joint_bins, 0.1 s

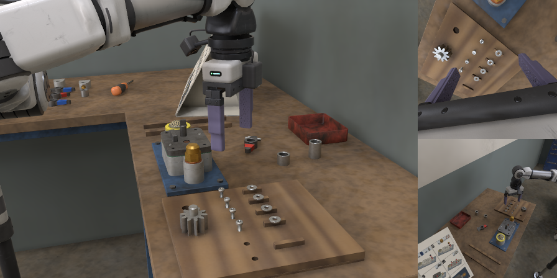R joints 90 106 -73 120 -68 96 -107, 589 -176 136, 0 -1 -100, 65 76 0, 102. Torso joints 479. Base. Camera 400 -822 383, 21 91 -36, 97 -24 -3

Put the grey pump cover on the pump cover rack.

127 131 130 133 132 125 146 238 128 128 128 128
